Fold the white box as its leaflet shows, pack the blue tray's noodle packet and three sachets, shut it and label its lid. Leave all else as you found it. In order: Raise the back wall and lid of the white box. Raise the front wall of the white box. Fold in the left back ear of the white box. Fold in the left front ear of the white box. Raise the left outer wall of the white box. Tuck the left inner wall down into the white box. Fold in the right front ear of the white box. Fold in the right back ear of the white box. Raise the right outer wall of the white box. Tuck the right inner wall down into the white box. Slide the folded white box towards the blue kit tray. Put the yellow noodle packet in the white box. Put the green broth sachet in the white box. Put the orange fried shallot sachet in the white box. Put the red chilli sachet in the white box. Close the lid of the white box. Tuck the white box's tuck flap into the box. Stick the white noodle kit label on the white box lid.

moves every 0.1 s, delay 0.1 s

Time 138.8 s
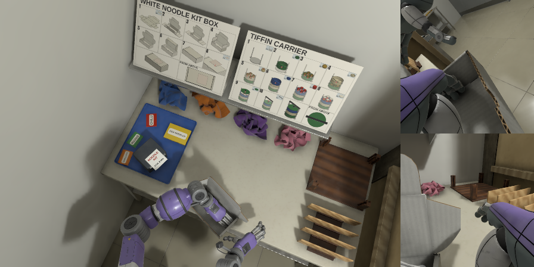C567 R542860292489582556592487538096t511464608i521629607m504630608r488631605e548861194 L514880311510599507426502567096t514520618i521386620m504392622r488385616e432833288

R510498488510475514500e543483453 L499513498500501502500
R509498488510475515500t502500499e545475456
R508498489510475516500
R506496492510476515500
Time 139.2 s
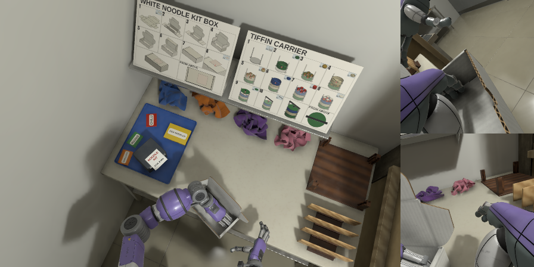C567 R545859286453568556574497567096t514463607i521630607m504630608r488631605e567854174 L514880311509599508426502567096t513520618i521386620m503390620r488385616e432833288

R502494496509478514500
R486491508506487509500
R469489519502496504500
R465492510
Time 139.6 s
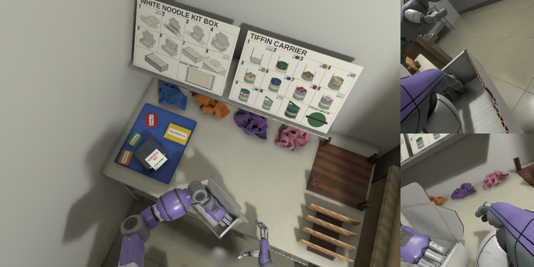C567 R542855285426551545551499586096t515463606i521630607m504630608r488631605e581842170 L514880311509599508426502567096t514520618i521386620m503390620r488385616e432833288

R474497493
R478500485
R477502486
R473502492
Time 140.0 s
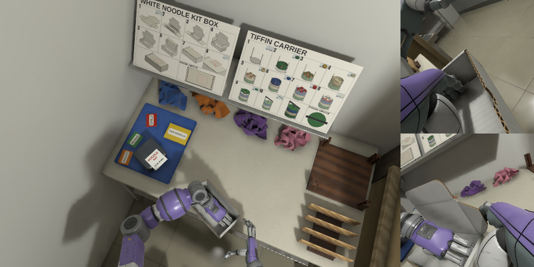C567 R529853284426550544551500586096t515463606i520631606m504631608r488631605e573849172 L514880311509599508426502567096t513520618i521386620m503390620r488385616e432833288

R472502500i502497502
R476500512i503496503m501499501
R482498520i504495504
R489498516
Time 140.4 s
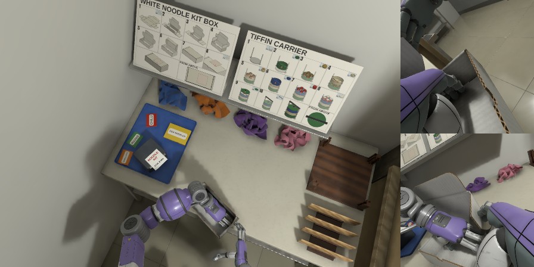C567 R519853283426550545552500585096t515463606i518633604m504631608r488631605e565855173 L514880311510599508426502567096t513520618i521386620m503390620r488385616e432833288

R496500506i504496504
R508498483
R517496461i502499501e523483457
R522496451
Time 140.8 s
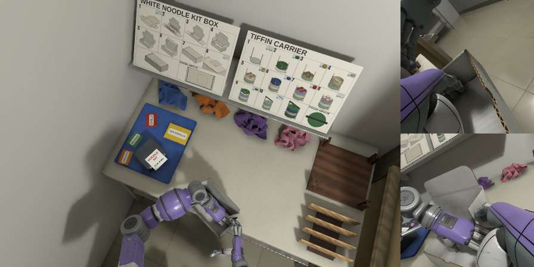C567 R517852283426550544551500586096t515463606i522627609m504630608r488631605e564856174 L514880311509599508426502567096t513520618i521386620m503390620r488385616e432833288

R522497453i499502499
R514499470i498502498
R505500490i498502498
hold
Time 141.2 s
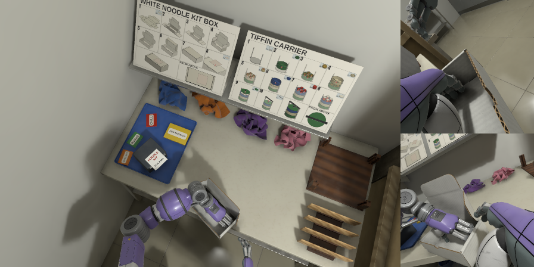C567 R525851265426550544551500586096t515463606i522629608m504630608r488631605e574844154 L514880311510599508426502567096t513520618i521386620m503390620r488385616e432833288

hold
Rt500502503i500498502m500498502r500497502 L499503498t502495503i500504502m501501503r500510505
R504500502t500508508i500492507m500492507r500492507 L498492498t502487505i500509504m501504504
R520496502497500494500t500512510i500488510m500488510r500488510 L490474497501504501500t502473507i499516506m501509504
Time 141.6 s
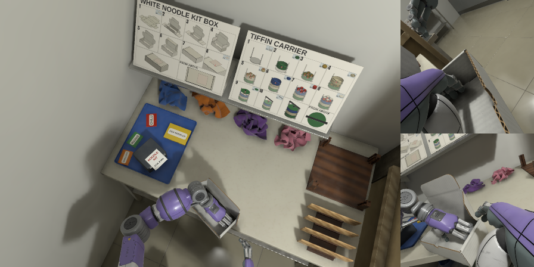C567 R526851265426550544551500586096t515464606i521629607m504630609r488630605e574844153 L514880311509599508426501567096t513519619i521387620m503389621r488386617e432833288

R536491502493500488500t500511508i500488509m500487509r500488509 L481458498502506498500t501461504i499522505m500513502
R543489502491500485500t500509505i500487508m500487508r500487509 L474457509502504498500t501463501i499520503m500511501
R489503499502500504500t500505503i500487508m500487508r500487508 L506512500499499501500t500518497i501505500m500498501r500506500
Rt500504502i500489506m500489505r500488506 L518530494t500526499i501503499m500500501r500512500
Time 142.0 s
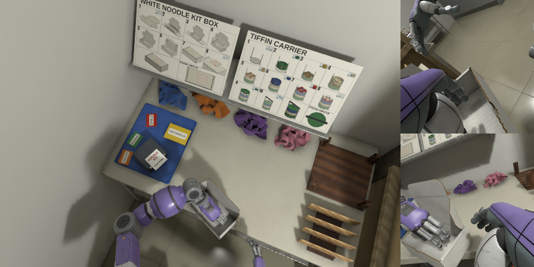C567 R539848265434564539551499586096t515476616i521615618m504616620r488616616e585834156 L506866311511599510430501571062t515482625i520410626m504402625r488395621e425828290

Rt500503502i500495503m500495503r500494503 Lt499521499i501506499m500505500r500513500
R499499500t500505503i500496502m500496501r500496501 Lt500497499i500511500m500511500r500513500
Rt500508504 Lt500490500i500512500m500511500r500513500
Rt500506503 Lt500491499i500505500m500512500r500513500
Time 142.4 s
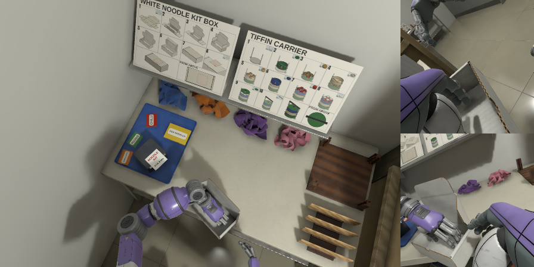C567 R531849265428555542551500586096t515482620i521606624m504606625r488606622e579840154 L511873310509599508429501570076t515502625i521417625m504406625r488409621e429831289

R506499500499500498500t500505502 L496495502t500490500i500504500m500512500r500511500
R519496501496500493500i500499500 L488484507501501500500t500490500i500502500m500512500r500505500
R529493502494501490500t500505501i500496501m500498500 L482474511501501499500t500489500m500505500r500503500
R532492502493501489500t500502501i500499500m500499500 L479472512501502499500t500495500
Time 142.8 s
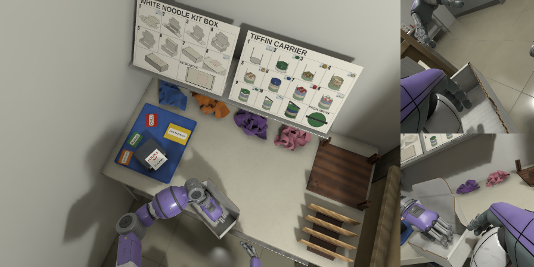C567 R535849265431560541551499586096t515489623i521603625m504604625r488604622e582837155 L509870311509599509429500570053t515490625i521424625m504420626r488423621e428829289

R535492502492500488500i500501500m499500500 L476476518t501484498i500510499m500505499
R539491503492500487500t500499500m500501500 L471484528t500499500i500501500m500502500
R542490503492501486500m500501500 L469497532t500495500i500502500m500503500
R543489503491501486500 L473514528t499504500i500495500m500499500
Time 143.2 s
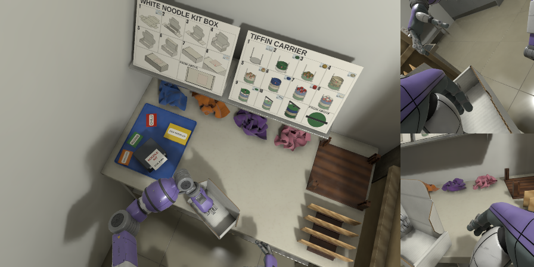C567 R551846266444575534551500586096t515490624i521604625m504603625r488604622e591827159 L497859320510599510430500572035t516477624i521430625m504425625r488424621e422823291

R535491503492500488500 L481524520t500502500i500497500
R517496501 L492525509
L498523502
L500522499
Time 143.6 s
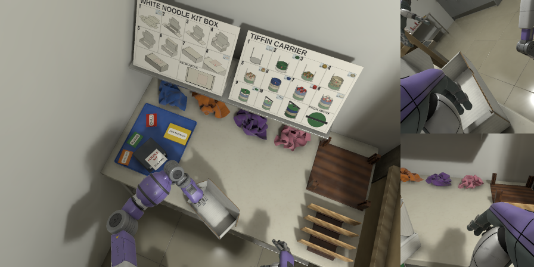C567 R566842267457586526552500586096t515490624i521603625m504604625r488604622e595820163 L489867328511599509430501572041t515481624i521425625m504424625r488424621e421824291

R500500500 L500517500
L500509500
hold
hold
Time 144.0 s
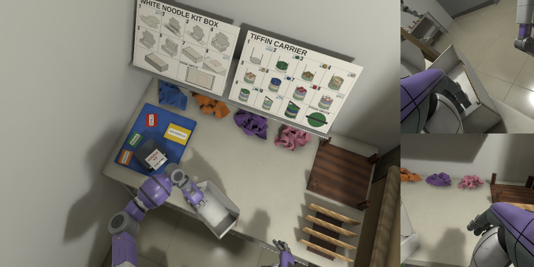C567 R566842267457586526552500586096t515490624i521603625m504604625r488604622e595820163 L489874328510599509430500572042t515481624i521425625m504424625r488424621e422826290

L500500500
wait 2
R499501499 L500499500
hold
R500500500
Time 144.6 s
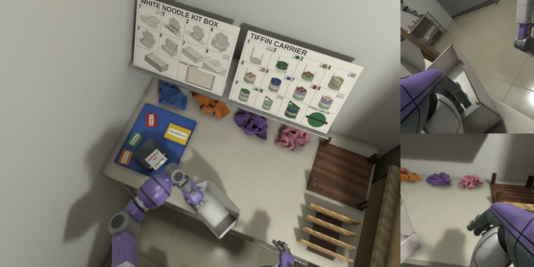C567 R565843267457586526552500586096t515490624i521603625m504604625r488604622e595820163 L489874328510599510430500572042t515481624i521425625m504424625r488424621e422826290

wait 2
Lt500498500i500502500m500502500r500502500
Lt500495500i500505500m500505500r500505500
hold
Lt500496500i500505500m500505500r500505500
Lt500496500i500505500m500505500r500504500
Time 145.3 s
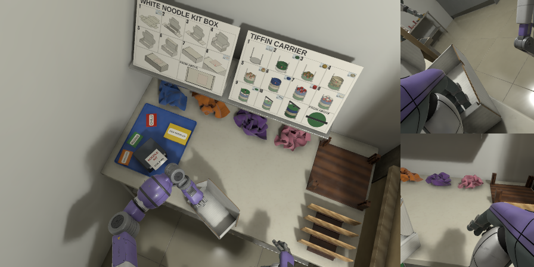C567 R566843267457586526552500586096t515490624i521603625m504604625r488604622e595820163 L489874328510599510430500572034t515478624i521429625m504428625r488428621e422826290

Li500505500r500504500
Lt500496500i500505500m500505500r500504500
Lt500496500i500505500m500505500r500504500
Lt500496500i500505500r499504500
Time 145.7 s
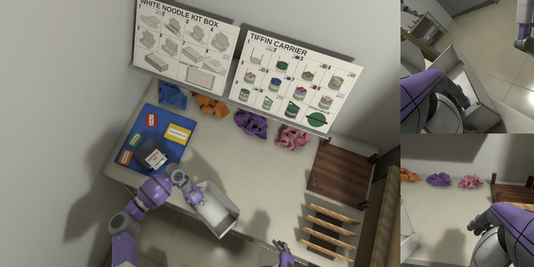C567 R566843267457586526552500586096t515490624i521603625m504604625r488604622e595820163 L489874328510599510430500572025t515474624i521435625m504433625r488432621e422826290

Lt500496500i500505500m500505500r499504500
Lt499496500i500505500m500505500r500504500
Lt499496500i500505500m500505500r500505500
Lt500495500i500505500m500505500r500505500
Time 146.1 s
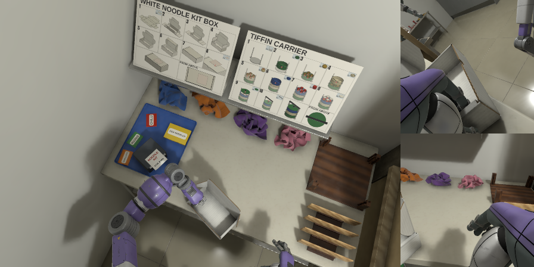C567 R566843267457586526552500586096t515490624i521603625m504604625r488604622e595820163 L489874328510599510430500572014t515469624i521441625m504439625r487437621e422826290

Lt500495500i500505500m500505500r500505500
Lt500500499i500504500m500505500r500505500
Li500500499m500503500r500505500
Lt501491498i499505498m500501499r500507500
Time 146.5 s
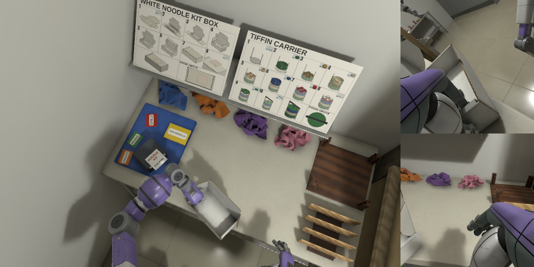C567 R566843267457586526552500586096t515490624i521603625m504604625r488604622e595820163 L489874328510599510430500572008t515467625i521445626m504445626r487443621e422826290

Lt502482495i499508497m500502498
Lt502476492i499511496m501503497r501503499
Li499511495m501504497r501505498
Li499513495
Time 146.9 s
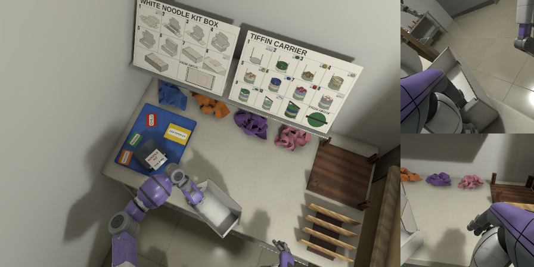C567 R566843267457586526552500586096t515490624i521603625m504604625r488604622e595820163 L489874328510599510430500572005t515465624i521445626m504446625r487447622e422826290

Lt501480493r501504498
Lm500504499r501504498
hold
hold
L502500514500496500500
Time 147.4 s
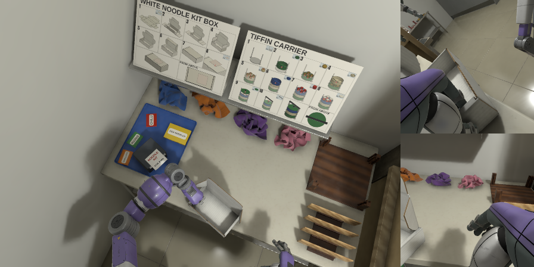C567 R566843267457586526552500586096t515490624i521603625m504604625r488604622e595820163 L489874328510599510430500572004t515465624i520445626m504446625r488448622e422826290

L504500529500491500500
L505500535500489500500
L505500534500490500500
L505500534501490500500
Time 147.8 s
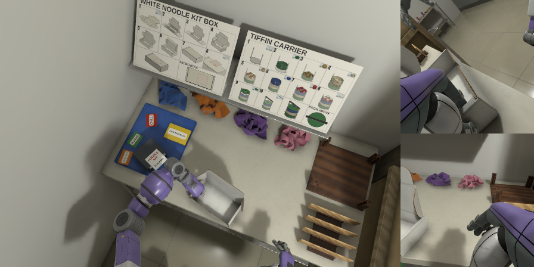C567 R566843267457586526552500586096t515490624i521603625m504604625r488604622e595820163 L490874338509599510423501564004t516465624i520445626m504446625r488448622e428824293

L505500533501489500500
L504500531501490500500
L503500528501492500500
L503500522501494500500
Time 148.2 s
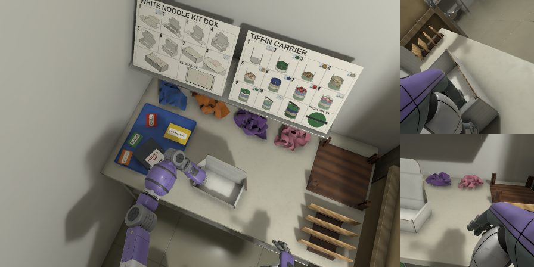C567 R566843267457586526552500586096t515490624i521603625m504604625r488604622e595820163 L492874352508599511414501552004t516465624i520445626m504446625r488448622e441818297

L502500511501496500500
hold
L499501501
hold
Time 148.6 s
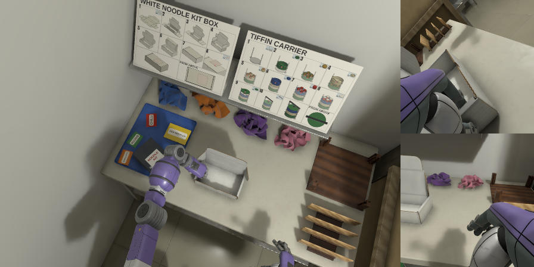C567 R566843267457586526552500586096t515490624i521603625m504604625r488604622e595820163 L492874358507599512412501547004t516465624i520445626m504446625r488448622e450812299

hold
Lt500487496i500509497m500502499r500502499
Lt500497499i500502499m500501500r500501500
Lt500501500i500499500m500499500r500499500
Lt500501500i500498500m500498500r500498500
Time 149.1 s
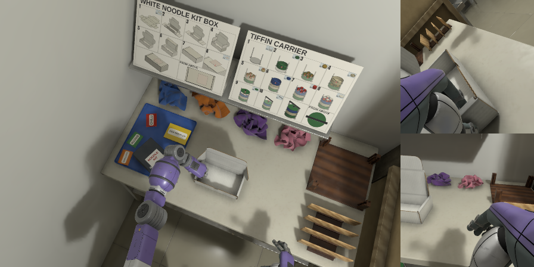C567 R566843267457586526552500586096t515490624i521603625m504604625r488604622e595820163 L492874358507599512411501547006t516466625i520445626m504446625r487448622e450812299

Lt500502500i500498500m500497500r500497500
Lt500502500i500498500m500497500r500497500
Lt500506499i500491499m500493500r500491500
Lt500511500i500487499m500488500r501490499
Lt500514500i500484499m500485500r500486500
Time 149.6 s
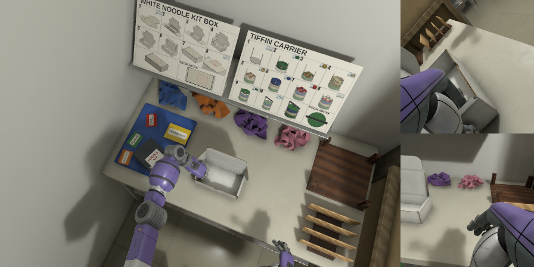C567 R566843267457586526552500586096t515490624i521603625m504604625r488604622e595820163 L492874358507599512411501546011t516468625i520442626m504442625r487444622e450812299

Lt500510500m500487500r500490500
Lr500489500
Lr500493500
hold
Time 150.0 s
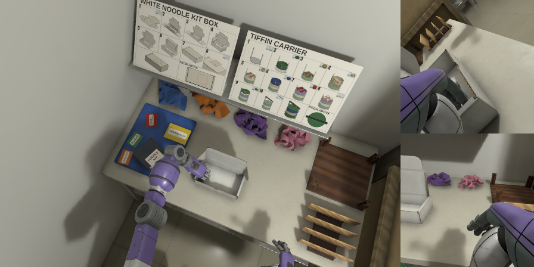C567 R566843267457586526552500586096t515490624i521603625m504604625r488604622e595820163 L492874358507599512411501546041t515482624i520425625m504426625r488429622e450812299

hold
hold
hold
L500496500500499500500t500499500
L499485500500496500500i501500500
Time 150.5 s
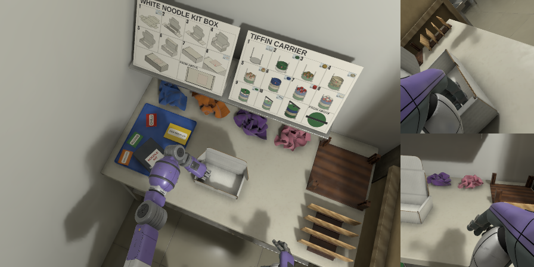C567 R566843267457586526552500586096t515490624i521603625m504604625r488604622e595820163 L492874358507599512411501546043t515482624i520425625m504425625r488424622e450812299

L498476499500494500500
L498471498500493500500e470502500
L498468496498491500500
L491466487494486502500
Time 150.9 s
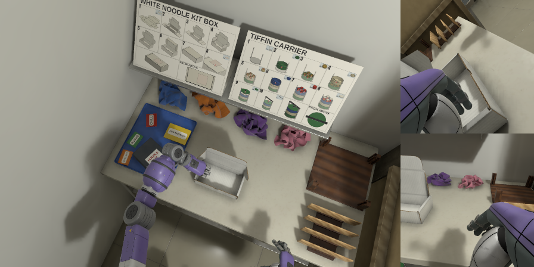C567 R565843267457586526552500586096t515490624i521603625m504604625r488604622e595820163 L492863358505599513407500538042t515481624i521425625m504425625r488424622e439814298

L483466475490482503500
L477475465491483502500
L476483459493485501500
L476490454496487500500
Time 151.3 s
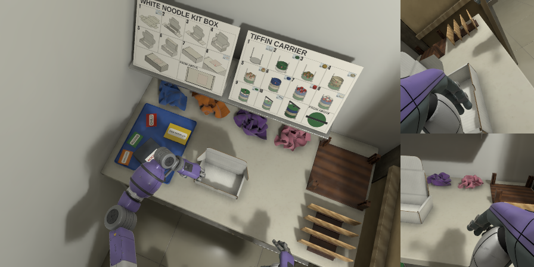C567 R566843267457586526552500586096t515490624i521603625m504604625r488604622e595820163 L486851348500600504401500517042t515481624i521425625m504425625r488424622e420815295

L479495455498490500500e447494476
L487499472499495500500
L496500491
L500501500
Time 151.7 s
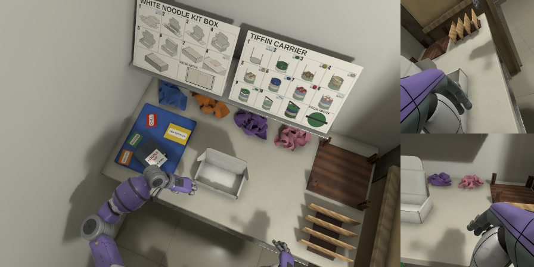C567 R565842267457586526552500586096t515490624i521603625m504604625r488604622e595820163 L477848330499600501400499502042t515481624i521425625m504425625r488424622e400814286

hold
hold
Le504510498
Le510520497
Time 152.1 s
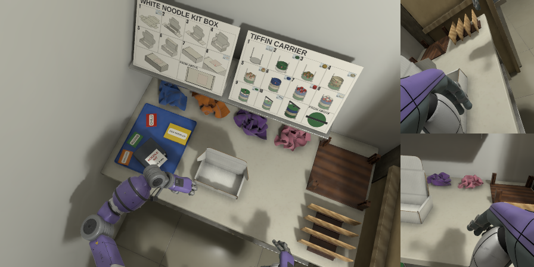C567 R565842267457586526552500586096t515490624i521603625m504604625r488604622e595820163 L477848330500600501400500502042t515481624i521425625m504425625r488424622e400814286

Le513524496
Le516525496
Le519525495
Le521525495
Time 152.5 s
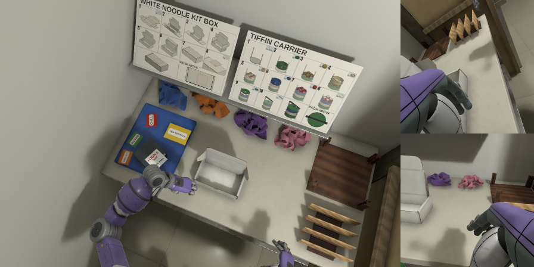C567 R566843267457586526552500586096t515490624i521603625m504604625r488604622e595820163 L477848330500600500400500502042t515481624i521425625m504425625r488424622e405824284

Le523524495
Le518517497
hold
hold
